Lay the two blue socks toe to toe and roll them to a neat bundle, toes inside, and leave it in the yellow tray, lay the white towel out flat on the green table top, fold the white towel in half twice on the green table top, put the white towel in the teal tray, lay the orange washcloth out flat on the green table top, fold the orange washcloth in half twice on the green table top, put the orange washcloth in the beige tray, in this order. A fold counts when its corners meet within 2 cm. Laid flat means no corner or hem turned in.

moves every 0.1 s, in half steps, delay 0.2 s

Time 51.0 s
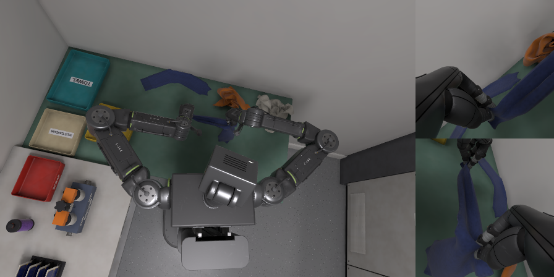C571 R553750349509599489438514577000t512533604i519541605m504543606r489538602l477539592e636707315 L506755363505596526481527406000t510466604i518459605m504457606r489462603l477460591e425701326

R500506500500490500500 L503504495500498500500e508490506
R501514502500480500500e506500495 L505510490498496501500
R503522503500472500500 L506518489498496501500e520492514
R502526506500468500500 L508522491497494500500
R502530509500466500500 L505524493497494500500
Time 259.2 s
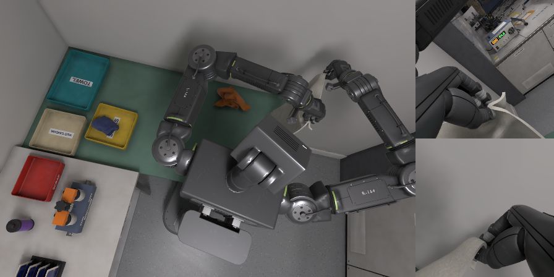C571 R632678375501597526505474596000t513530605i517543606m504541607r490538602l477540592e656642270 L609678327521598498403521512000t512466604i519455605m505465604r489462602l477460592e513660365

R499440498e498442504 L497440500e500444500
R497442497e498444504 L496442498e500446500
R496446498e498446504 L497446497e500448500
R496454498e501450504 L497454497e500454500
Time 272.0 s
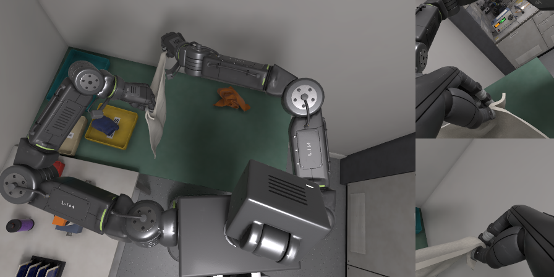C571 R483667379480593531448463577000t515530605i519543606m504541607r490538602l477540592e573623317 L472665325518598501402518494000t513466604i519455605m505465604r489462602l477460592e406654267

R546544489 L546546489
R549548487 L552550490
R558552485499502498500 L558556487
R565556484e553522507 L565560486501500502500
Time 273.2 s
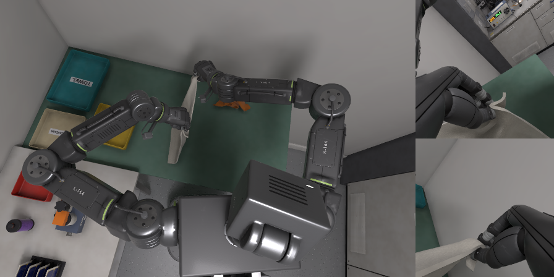C571 R512693374482594530451465580000t515530605i519543606m504541607r490538602l477540592e600635320 L501693319515599501401515494000t513466604i519455605m505465604r489462602l477460592e412664277

R587570481499506498500 L587570478500498503500
R587570481500508500500e561548482 L585570479501496504500
R584570481500508500500 L587570481
R584568481500508500500 L584570481501496504500
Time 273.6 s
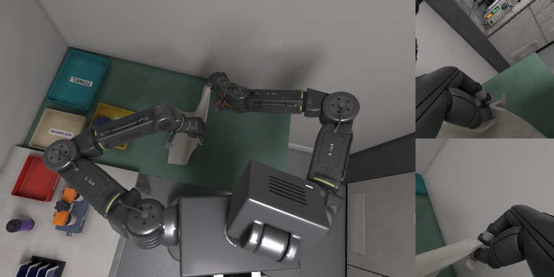C571 R526705371484594530453466582000t515530605i519543606m504541607r490538602l477540592e611642318 L515705316514599501401514494000t513466604i519455605m505465604r489462602l477460592e419671286

R584568481500508500500 L584570481
R582568482500508500500 L582568482500496503500
R582568479500508500500 L582566482501496504500
R580564479e549538465 L578560480501496504500
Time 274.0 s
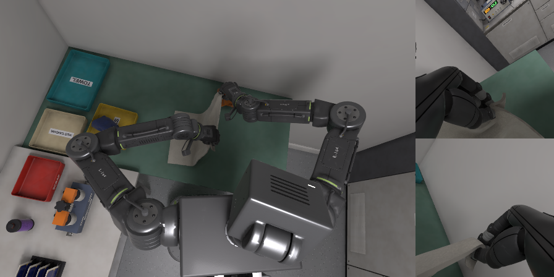C571 R539716368485594530457466584000t515530605i519543606m504541607r490538602l477540592e621650314 L528716314511599501401511492000t513466604i519455605m505465604r489462602l477460592e429679293

R557546483499504498500 L557544483e552536521
R532526488
hold
R502502496500502500500 L500502497
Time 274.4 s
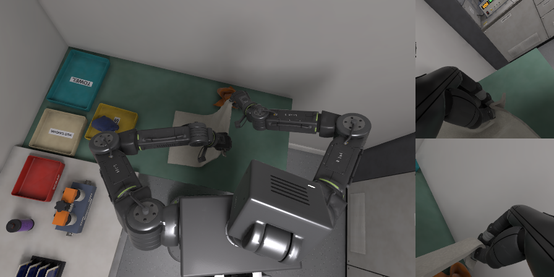C571 R552726365486594531460466585000t515530605i519543606m504541607r490538602l477540592e630657308 L540726311509600501401509490000t513466604i519455605m505465604r489462602l477460592e439687297

hold
hold
hold
hold
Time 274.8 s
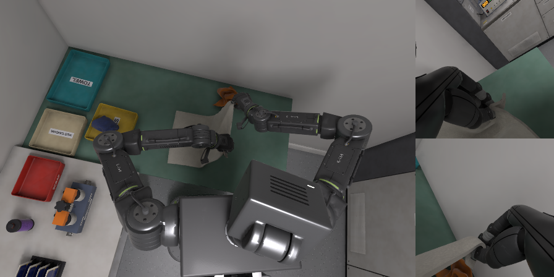C571 R553728365486594531461466586000t515530605i519543606m504541607r490538602l477540592e630657307 L542727311509600501401509490000t513466604i519455605m505465604r489462602l477460592e441688298

hold
hold
hold
hold
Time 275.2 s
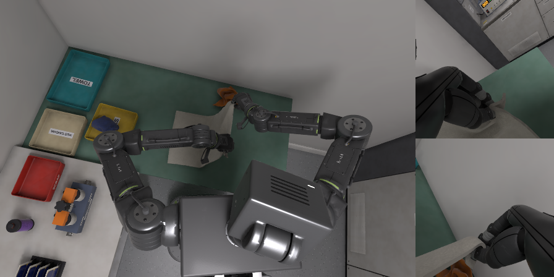C571 R554728365486594531461466586000t515530605i519543606m504541607r490538602l477540592e630657307 L542727311509600501401509490000t513466604i519455605m505465604r489462602l477460592e441688298

hold
hold
hold
hold
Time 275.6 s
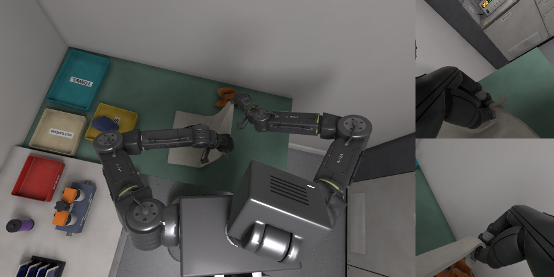C571 R553728365486594531461466586000t515530605i519543606m504541607r490538602l477540592e630657307 L542727311509600501401509490000t513466604i519455605m505465604r489462602l477460592e441688298

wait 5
R499498498
hold
hold
Re500504500 Le500506503
Re502508499 L500498497e500510506
Re504508499 Le500512506
Re504508499 Le499514508
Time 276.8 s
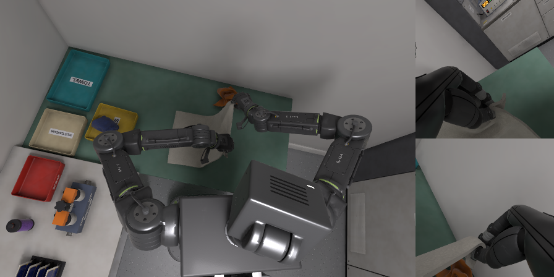C571 R553728365486594531461466586000t515530605i519543606m504541607r490538602l477540592e630657307 L542728311509600501401509490000t513466604i519455605m505465604r489462602l477460592e441688298

R499496498e504510499 Le499516508
Re504512499 Le499520511
Re505512496 L499496498e499520511
Re505512496 Le500522513
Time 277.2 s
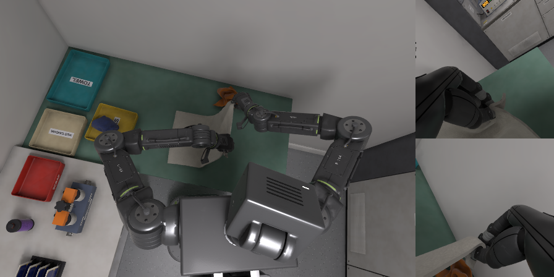C571 R553728365486594531461466586000t515530605i519543606m504541607r490538602l477540592e631659307 L542727311509600501401509490000t513466604i519455605m505465604r489462602l477460592e441690299

Re505514496 Le500524513
Re506516495 Le502526514
Re505516493 Le502526514
Re505516493 Le502526514
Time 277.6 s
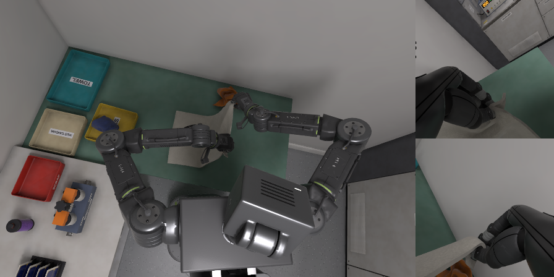C571 R553728365486594531461466586000t515530605i519543606m504541607r490538602l477540592e632661306 L542727311509600501401509490000t513466604i519455605m505465604r489462602l477460592e441694301

Re505516493 Le502524514
Re503518492 Le502524514
Re503518492 Le502524514
Re502518490 L499500496500498500500e503526513
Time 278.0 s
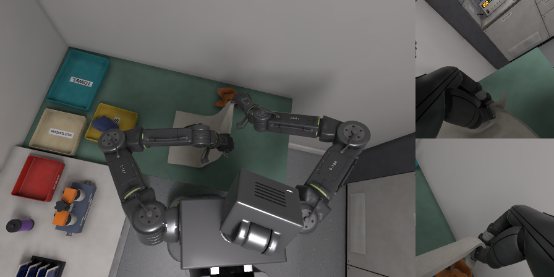C571 R553727365486594531461466586000t515530605i519543606m504541607r490538602l477540592e633664305 L542727311509600501401509490000t513466604i519455605m505465604r489462602l477460592e441698303

R500498497e502518490 Le503526513
Re502518490 Le505526515
Re501520489 Le506526513
Re501522489 Le506524513
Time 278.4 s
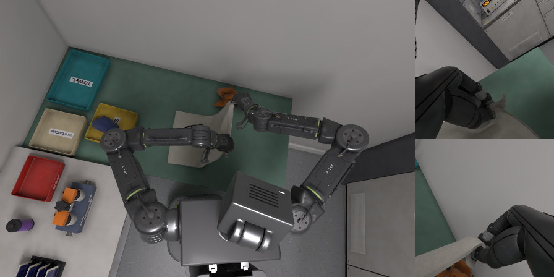C571 R553728365486594531461466586000t515530605i519543606m504541607r490538602l477540592e634666304 L542727311509600501401509489000t513466604i519455605m505465604r489462602l477460592e442702305

Re501522489 Le506524513
Re500522487 Le508524512
Re500522487 Le508526512
Re498522489 Le506526510
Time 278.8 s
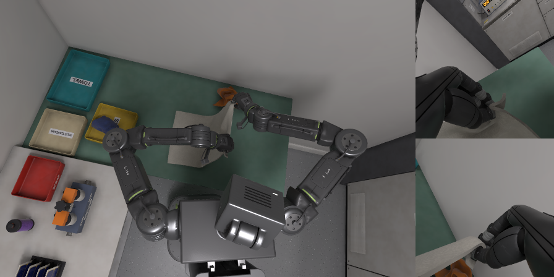C571 R553727365486594531461466586000t515530605i519543606m504541607r490538602l477540592e634670302 L542727311509600501401509489000t513465604i519455605m505465604r489462602l477460592e443706307

Re498522489 Le506522510
Re498520489 L499500498e507522508
R497500497e497518490 Le507520508
Re498516491 Le505516506
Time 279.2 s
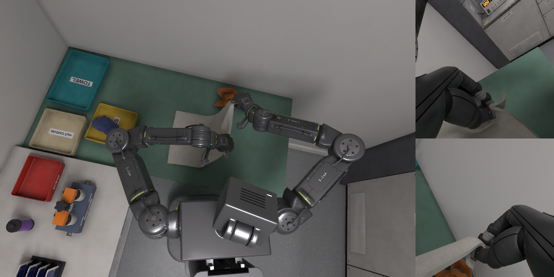C571 R553727365486594531461466586000t515530605i519543606m504541607r490538602l477540592e634673299 L542727311509600502401509489000t513465604i519455605m505465604r489462602l477460592e444710309

Re498514494 Le504514505
R500500497e499512496 L500500497e503512503
hold
Re499506498 L500502497e501506502
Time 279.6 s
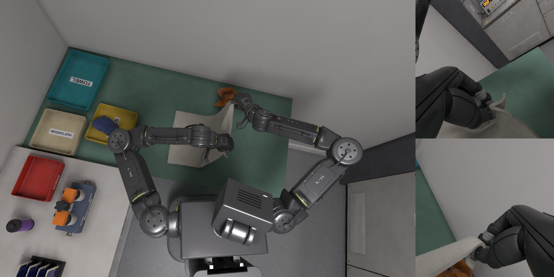C571 R553728365486594531461466586000t515530605i519543606m504541607r490538602l477540592e634676298 L542727311509600501401509489000t513465604i519455605m505465604r489462602l477460592e445712310

hold
hold
hold
hold
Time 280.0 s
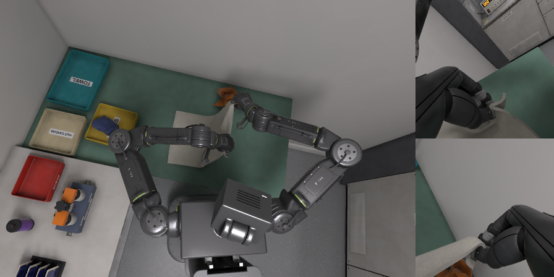C571 R554728365486594531461466586000t515530605i519543606m504541607r490538602l477540592e634677297 L542727311509600501401509489000t513465604i519455605m505465604r489462602l477460592e445713311

R522526495 L525524492e511492506
R546554492 L549550487
R566574488 L572572483e554512522
R573582487499500498500 L582580482500502503500
R575582486 L584582481
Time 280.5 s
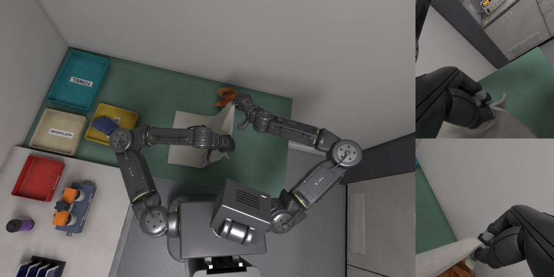C571 R556731365486594531461466586000t515530605i519543606m504541607r490538602l477540592e636679296 L545730310509600501401509489000t513465604i519455605m505465604r489462602l477460592e447713311

R573580487e548568464 L582580479
R570578487 L580578479
R569576485497500500500 L578576480
R568574487e536556459 L578574480500500500500
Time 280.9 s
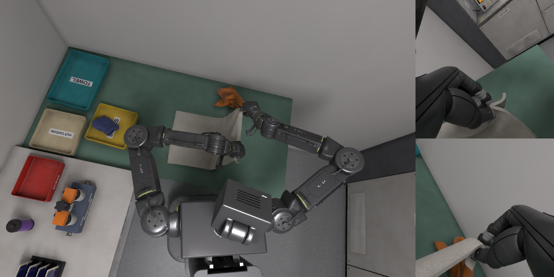C571 R568744363487594530461467586000t515530605i519543606m504541607r490538602l477540592e645689291 L558743308508600501401508490000t513465604i519455605m505465604r489462602l477460592e459717315

R569572488497500503500 L578574483501500502500
R570570487497502503500 L576574484
R572568486497502503500 L576572484501500502500
R569566485497502503500 L574570484501500502500e576550487
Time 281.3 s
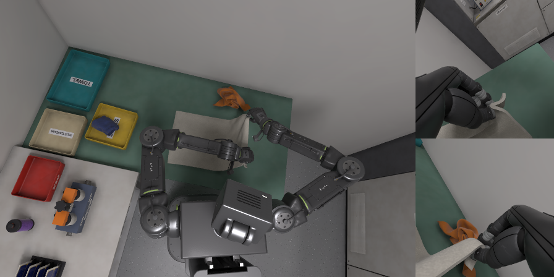C571 R579756361486595529461468586000t515530605i519543606m504541607r490538602l477540592e651699284 L571755305507600501401507490000t513465604i519455605m505465604r489462602l477460592e471723316

R566564488497502503500 L572568483500500503500
R562560489497502503500 L568566484
R562556489497502503500 L566564485501500502500
R559552489497502503500 L562564486501500502500
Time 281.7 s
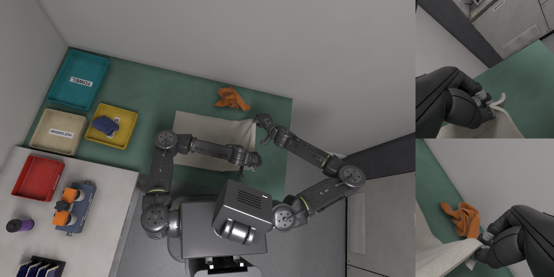C571 R590767359485595528462469587000t515530605i519543606m504541607r490538602l477540592e655705277 L583767303505600500401505490000t513465604i519455605m505465604r489462602l477460592e483730315

R555550490497500503500 L558562487500500503500e562542468
R552544493498500504500 L555558487500500503500
R549540492498500504500 L552556487500500503500e557548462
R546536492498500504500 L549552490e556548457
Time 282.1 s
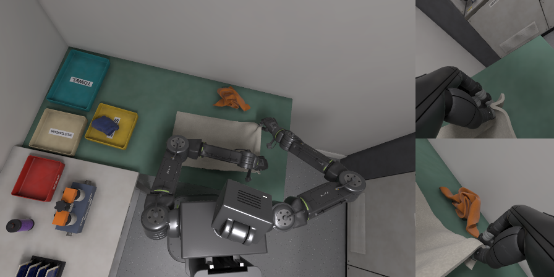C571 R600776358483595526463469588000t515530605i519543606m504541607r490538602l477540592e656708272 L593777301503600500401503490000t513465604i519455605m505465604r489462602l477460592e494736311

R543532492 L546548489500500503500
R530520492498500501500 L532532491
L518518493
hold
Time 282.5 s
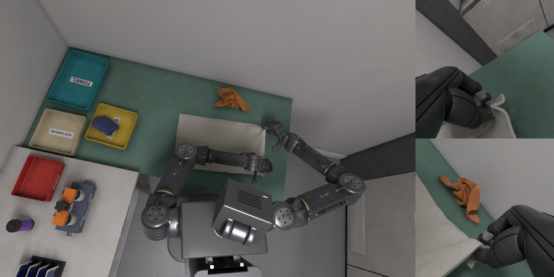C571 R608782357481595525464469588000t515530605i519543606m504541607r490538602l477540592e657709270 L601786300501600500400501490000t512465604i519455605m505465604r489462602l477460592e502743305

hold
hold
hold
hold
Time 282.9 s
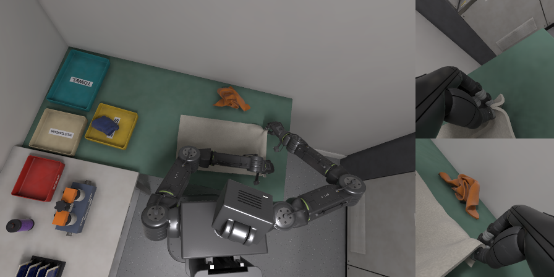C571 R610784356480595525464470588000t515530605i519543606m504541607r490538602l477540592e657709269 L603789299501600500400501490000t512465604i519455605m505465604r489462602l477460592e505744303

hold
R496498501 L496498498
hold
R496500501
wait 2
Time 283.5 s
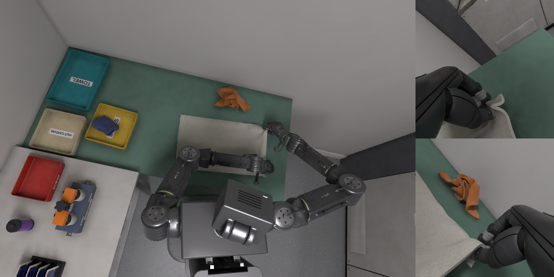C571 R610784357481595525464470588000t515530605i519543606m504541607r490538602l477540592e657709270 L603789299501600500400501490000t512465604i519455605m505465604r489462602l477460592e505744303

hold
hold
R497496505t501525488i498487494m500493495r499502501l499503501 Lt502483493i498509496m499501499r500498501l499498500
R494494511t499508496i499502499m499506499r499509501l497511502 L499498498t501497498i499498499m498491501r500492501l497490501
R493494516t499488499i500519500m499519499r499523502l499525501 Lt500513500i500486500m498477502r499480501l498480501
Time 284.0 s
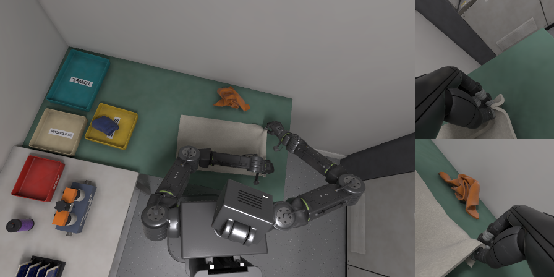C571 R610784357481595525464470588000t514530605i518543606m504541607r490538602l477540592e657710270 L603789299501600500400501490000t512465604i519455605m505465604r489462602l477460592e505744303

R493496516t499480500i502522500m499528501r499526500l501525499 L499496498t501520501i500484500m499475502r500480500l500478500
R496496517t499477500i501522499m500522499r500517499 L496492498t501522501i500485499m499478501l502486499
R497498515t499487500i500511499m500510499r501509499l501508499 L495486497t500511500i499492499m500486499r501491499l502494499
R499498514t500496500r501505499l501504499 L492478499t500503500i500498500m500495500l501497499
